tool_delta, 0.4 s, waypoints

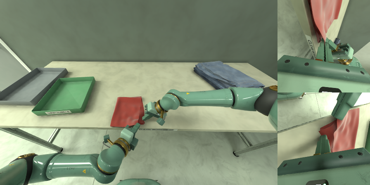R 34 492 269, -57 82 0, -82 -57 0, 0. L -7 466 210, 46 39 80, 19 -92 34, 2. Base. Head 0 46. Camera 1307, 0 72 70, 100 0 0

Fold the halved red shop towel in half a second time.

R500500503500500500500 L495517511500500500498 B500500500 E500500
